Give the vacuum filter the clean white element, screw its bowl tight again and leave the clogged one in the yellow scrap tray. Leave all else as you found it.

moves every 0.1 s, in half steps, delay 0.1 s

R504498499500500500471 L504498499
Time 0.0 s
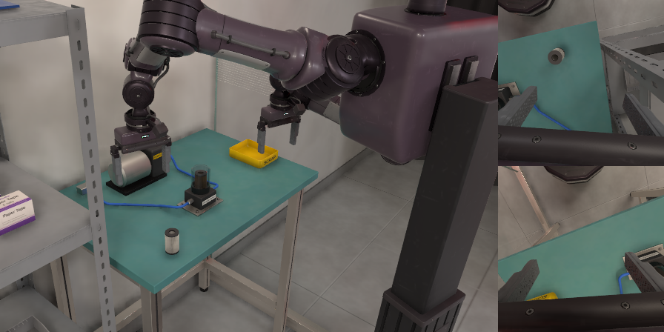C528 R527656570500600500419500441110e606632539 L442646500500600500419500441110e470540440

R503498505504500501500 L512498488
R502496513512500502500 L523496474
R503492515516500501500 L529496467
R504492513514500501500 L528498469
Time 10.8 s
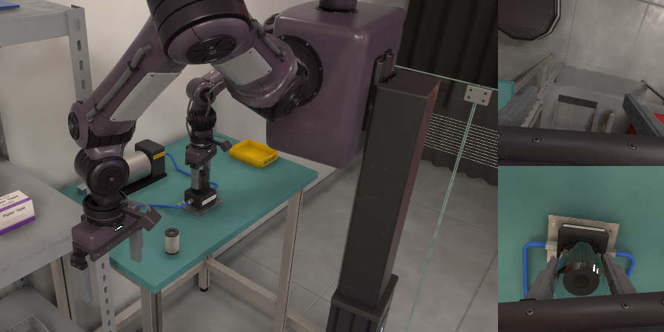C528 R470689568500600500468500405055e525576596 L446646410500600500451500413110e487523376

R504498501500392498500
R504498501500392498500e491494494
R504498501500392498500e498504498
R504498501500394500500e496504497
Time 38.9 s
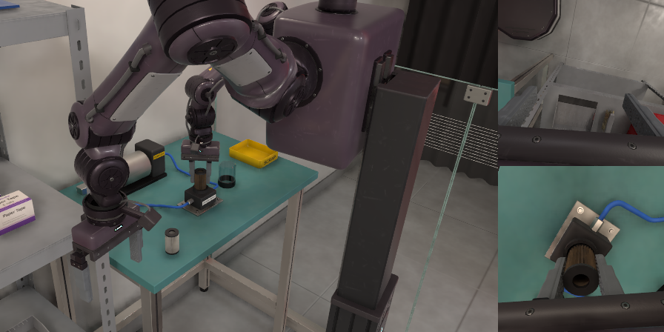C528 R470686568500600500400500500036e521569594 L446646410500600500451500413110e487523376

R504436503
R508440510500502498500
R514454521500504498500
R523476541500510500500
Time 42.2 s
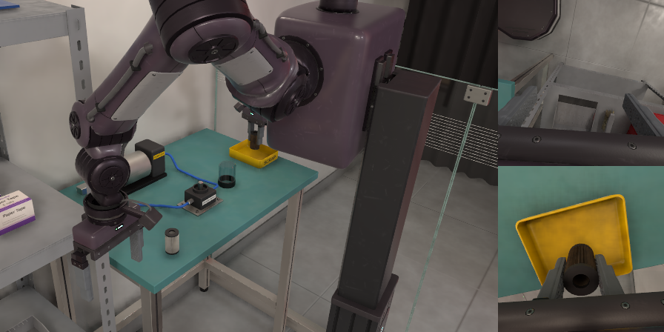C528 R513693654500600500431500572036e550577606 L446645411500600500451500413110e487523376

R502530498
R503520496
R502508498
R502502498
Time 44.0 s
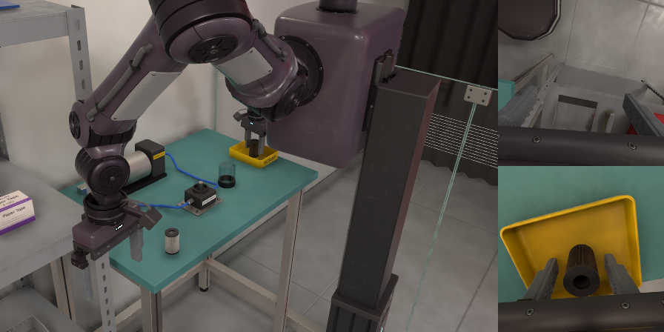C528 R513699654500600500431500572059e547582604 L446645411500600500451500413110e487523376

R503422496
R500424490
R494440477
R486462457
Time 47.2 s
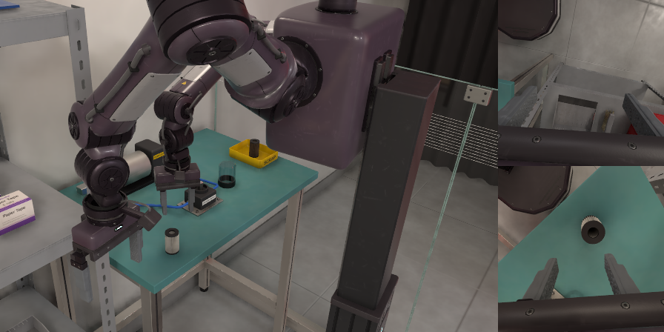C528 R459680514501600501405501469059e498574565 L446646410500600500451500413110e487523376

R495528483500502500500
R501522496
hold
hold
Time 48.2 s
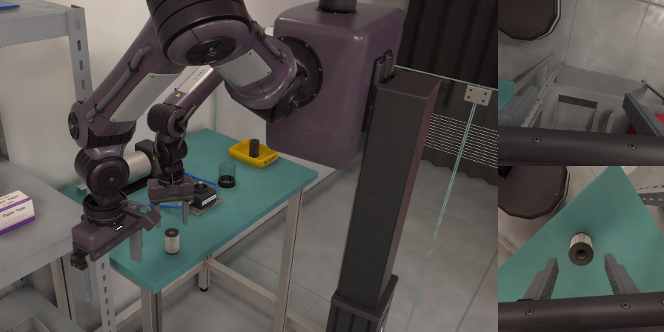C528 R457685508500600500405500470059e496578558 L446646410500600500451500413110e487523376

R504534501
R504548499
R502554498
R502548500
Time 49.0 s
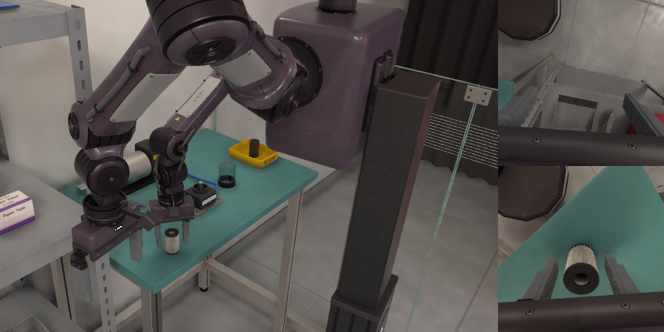C528 R457701508500600500405500470058e497587553 L446646410500600500451500413110e487523376

hold
hold
hold
hold
R502480500500500500490
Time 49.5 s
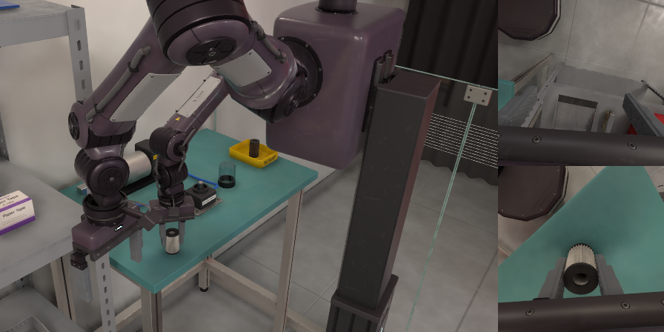C528 R457701508500600500405500470036e497587553 L446646410500600500451500413110e487523376

R504458501
R504438501
R502422500
R505418507500496500500
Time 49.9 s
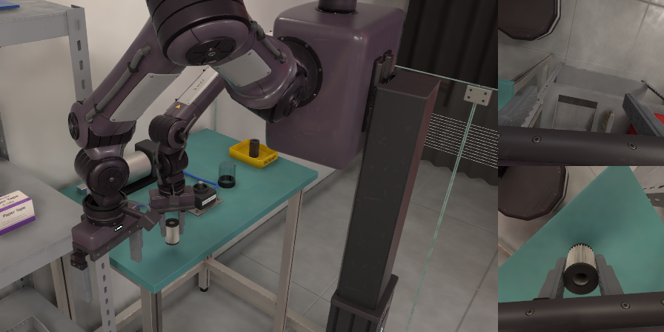C528 R457690508500600500405500470035e496582556 L446646410500600500451500413110e487523376

R507426518500492500500
R511446541
R517468562
R523484584500504498500
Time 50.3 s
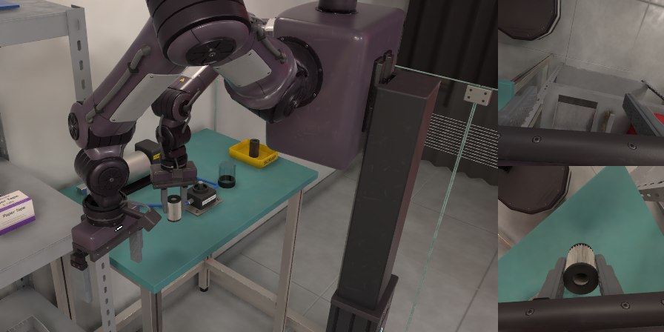C528 R458676514500600500406500466035e497572564 L446646410500600500451500413110e487523376

R524492596500510498500
R524494598500514500500
R524494598500514500500
R526492599500516500500
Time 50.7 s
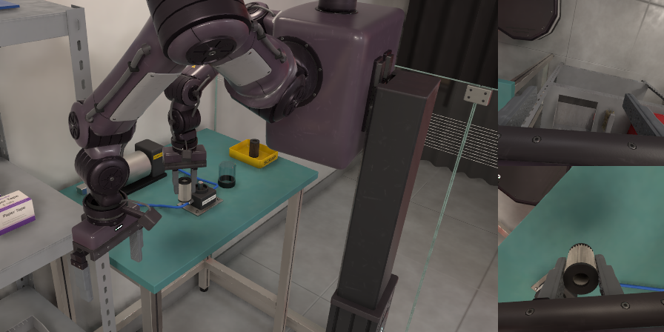C528 R463674535500600500403500474035e506568579 L446646411500600500451500413110e487523376

R526492599500518500500
R524494598500518500500
R523496594500520500500
R519500579500518500500
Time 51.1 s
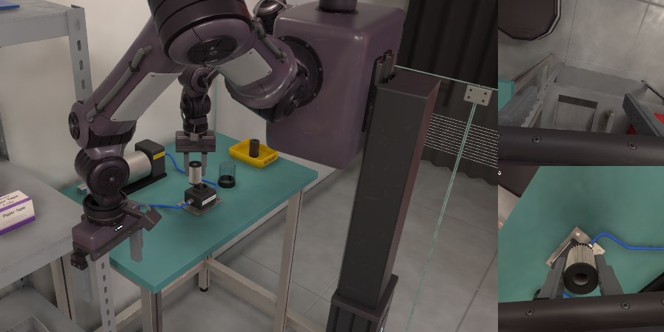C528 R468673557500600500401500487035e518565592 L446646410500600500451500413110e487523376

R517506558500514500500
R512516533
R506526513502502500500
R501518504
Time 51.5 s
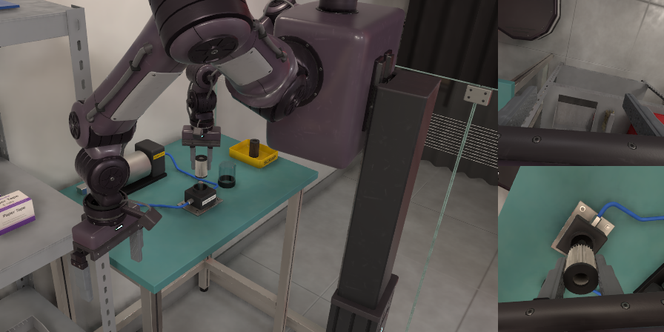C528 R471676568500600500400500496035e525565597 L446645410500600500451500413110e487523376

R502504500
hold
hold
R504510503
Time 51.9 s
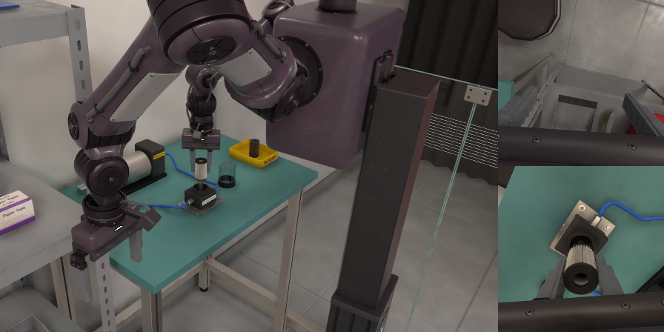C528 R471677568500600500400500496035e525566597 L446646410500600500451500413110e487523376

R504520503
R502524500
R500522500
R504528501
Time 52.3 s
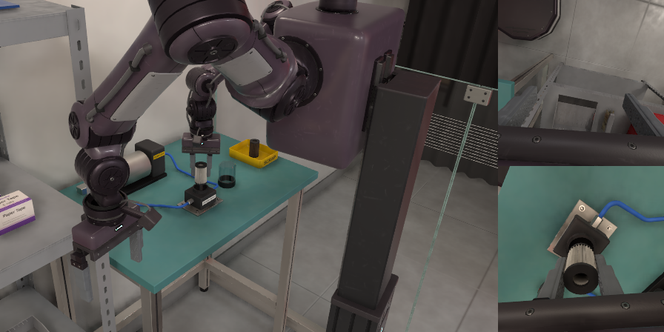C528 R470682568500600500400500496035e524568596 L446646410500600500451500413110e487523376

R504532501
R504526501
R504518501
R504508503
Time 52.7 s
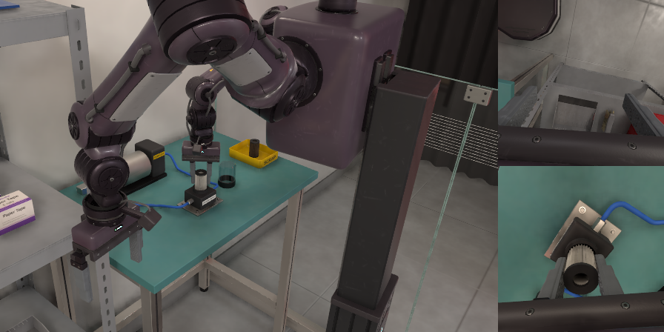C528 R471688568500600500400500496035e523572595 L446646410500600500451500413110e487523376

R504504501
hold
hold
R502500502
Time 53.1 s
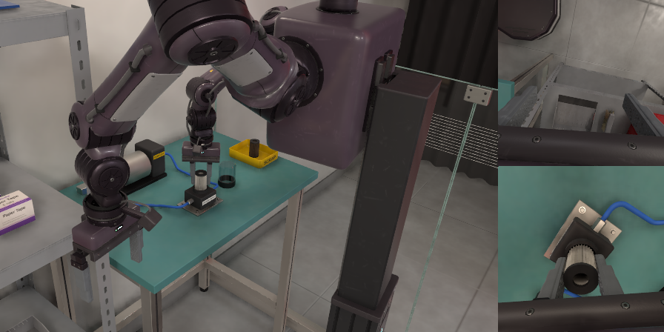C528 R471688568500600500400500496035e522572595 L446646410500600500451500413110e487523376

hold
hold
hold
R502498500
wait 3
R504502501500500500540
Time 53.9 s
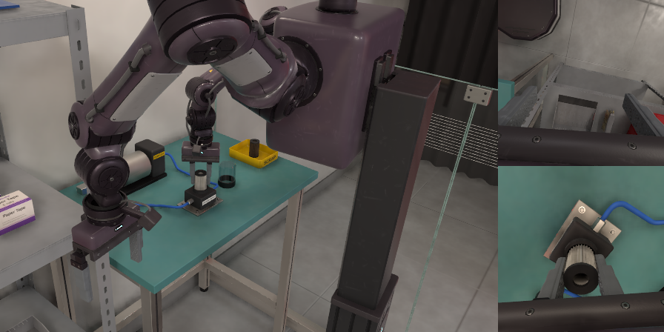C528 R470688568500600500400500496035e522572595 L446646410500600500451500413110e487523376

R504504501500500500540
R504504501500500500540
R504502501500500500540
R504488501500500500540
R504466501500500500529
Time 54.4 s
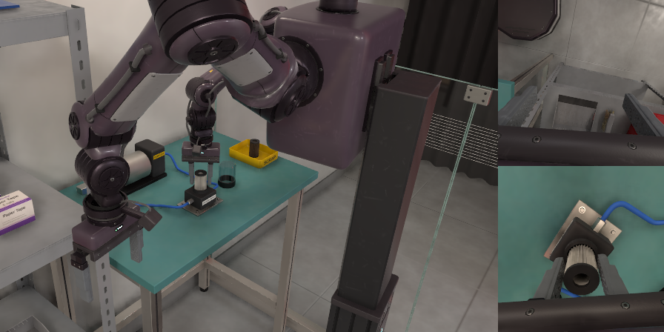C528 R470688568500600500400500496050e522572595 L446646410500600500451500413110e487523376

R504444501
R504430501
R510436510500504500500
R518456524500508500500
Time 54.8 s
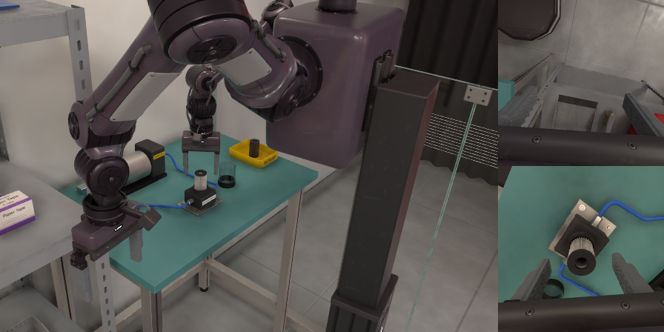C528 R471677568500600500400500496079e525566597 L446646410500600500451500413110e487523376

R525480541498516500500
R536500558498524500500
R546510570500530500500
R550514577500532500500
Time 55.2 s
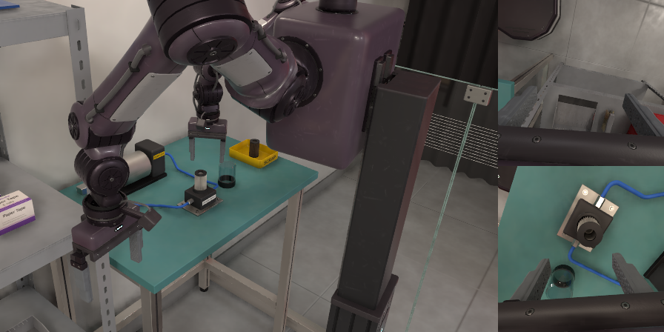C528 R476672577500600500400500508079e534563602 L446646410500600500451500413110e487523376

R550512579500534500500
R549514575500534500500
R541520561500530500500
R530526546502526500500
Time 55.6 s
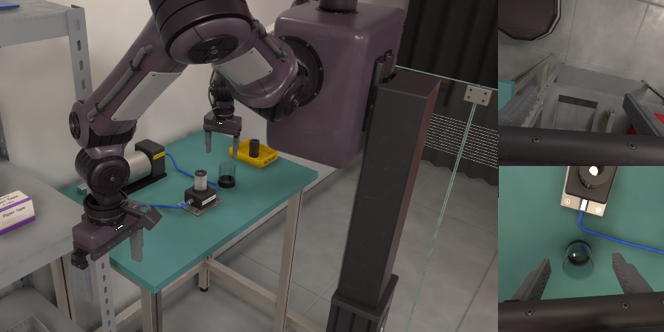C528 R486675594500600500406500533079e547564607 L446645410500600500451500413110e487523376

R517530526502518500500
R508530510500510500500
R502518502500504500500
hold
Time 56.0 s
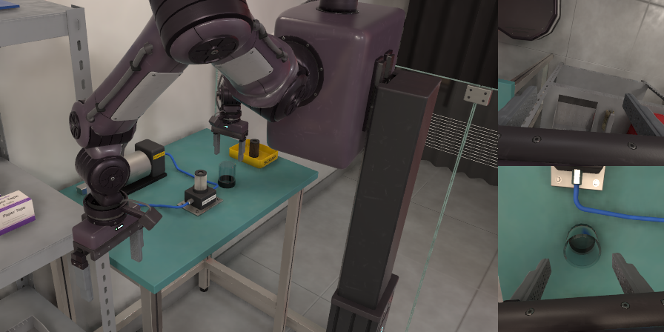C528 R490682600500600500412500547079e550567607 L446645410500600500451500413110e487523376

R502498498
hold
hold
hold
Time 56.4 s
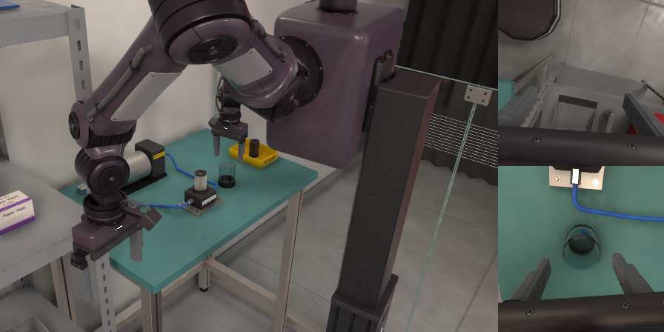C528 R490682600500600500412500547079e549568607 L446646410500600500451500413110e487523376

hold
R500500498
hold
hold
R502498500
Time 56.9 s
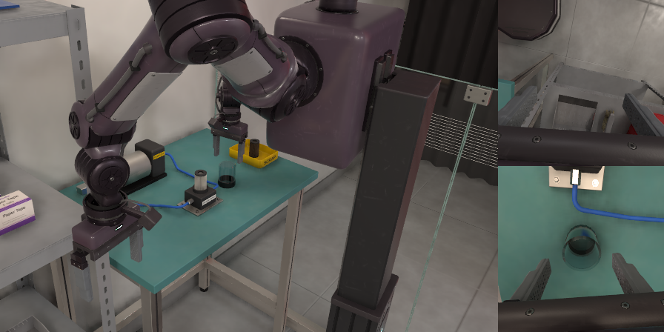C528 R490682600500600500412500547079e549568607 L446646410500600500451500413110e487523376

hold
R502506500
R502518500
R502532500
R502546498
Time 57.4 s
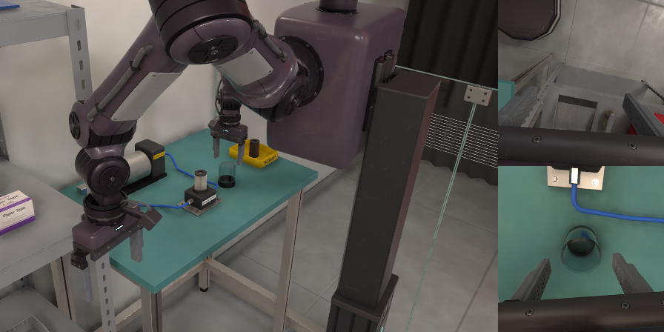C528 R490685600500600500412500547079e548569607 L446645410500600500451500413110e487523376

R502552498
R502554500
R502546500
R502534498
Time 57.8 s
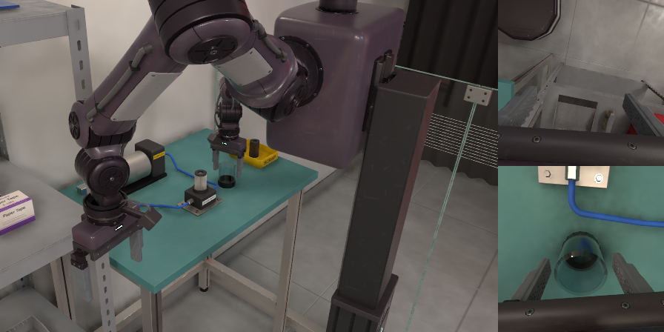C528 R490697600500600500412500547079e544575605 L446645410500600500451500413110e487523376

R502520498500500500468e483508493
R502508498
hold
hold
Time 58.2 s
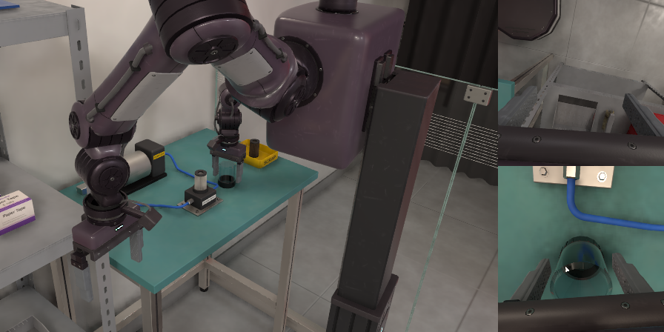C528 R490701600501600500412501547079e541577603 L446646410500600500451500413110e487523376

hold
hold
hold
R502482500
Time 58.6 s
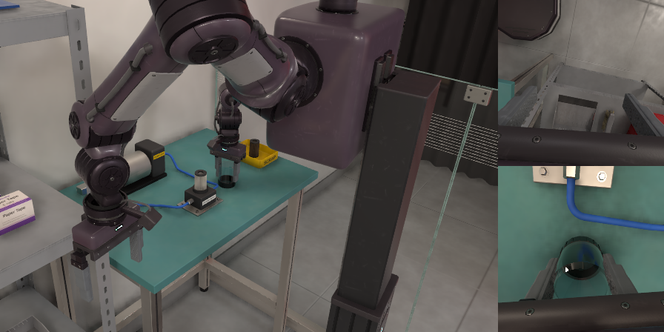C528 R490701600500600500412501547056e541577603 L446645410500600500451500413110e487523376

R502460500
R502440500
R502426498
R502418498
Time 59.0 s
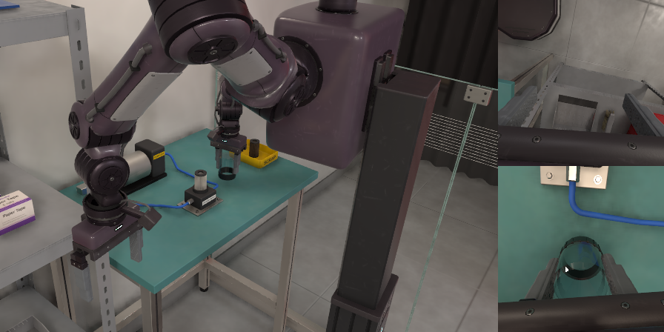C528 R490691600500600500412500547056e545573605 L446646410500600500451500413110e487523376

R502416498500500500500
R499416494
R493420484
R479438463500492500500
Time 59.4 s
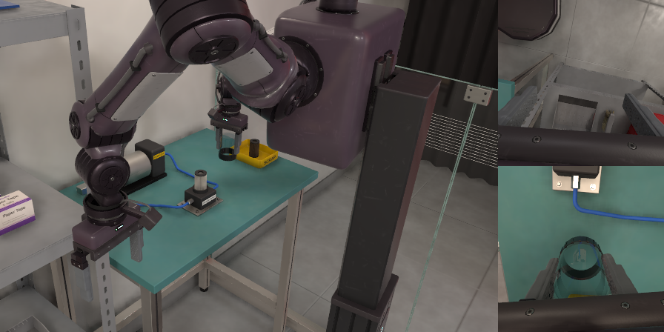C528 R489673599500600500412500547056e551564608 L446645410500600500451500413110e487523376

R465458440500486500500
R459478427500484498500
R456494422500484498500e430494481
R456500422500484500500
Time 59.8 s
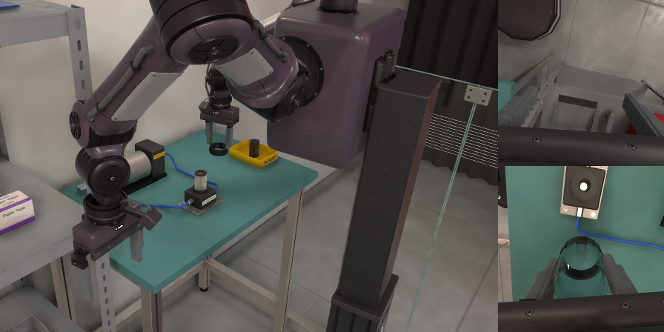C528 R481665586500600500407500538056e545561606 L446645410500600500451500413110e487523376

R457500427500486502500
R467504437498492502500
R475508450
R485518471500502500500
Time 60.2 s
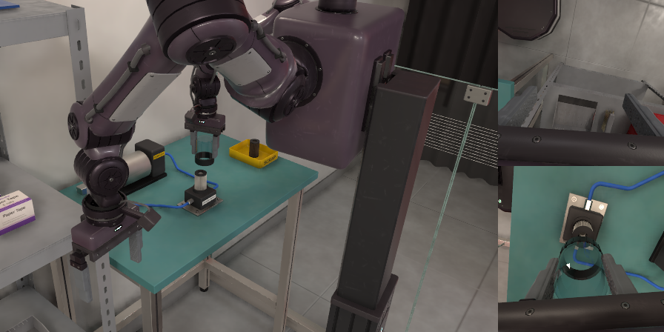C528 R472666570500600500405500530056e531561601 L446646410500600500451500413110e487523376

R496524489500504500500
R502516498
R504506501
hold
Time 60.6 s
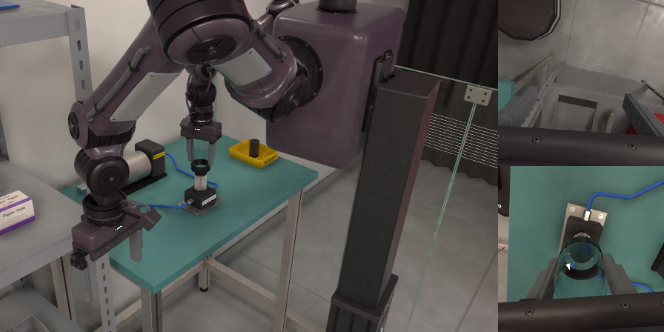C528 R470670568500600500405501532056e527564599 L446646410500600500451500413110e487523376

hold
R502514500
R502530500500498500500
R504542503500486502500
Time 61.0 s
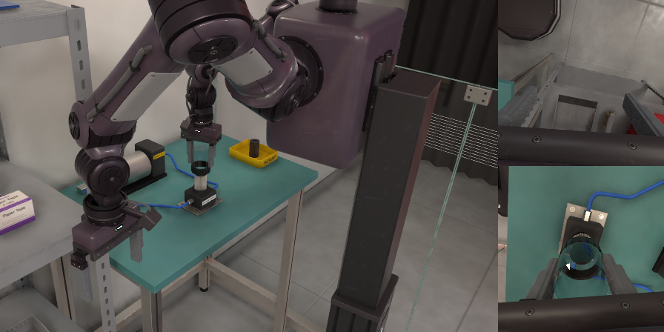C528 R470672568501600500405501532056e527565598 L446646410500600500451500413110e487523376

R504546503500472502500
R502544500500466500500
R502538498500464500500
R504528501500462502500
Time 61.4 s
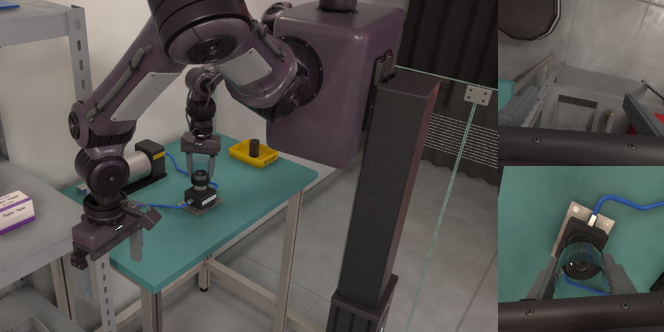C528 R470682568501600500401501511056e524569596 L446646410500600500451500413110e487523376

R504518501500462502500
R502514500500464500500
R502512500500468500500
R502506500500480500500
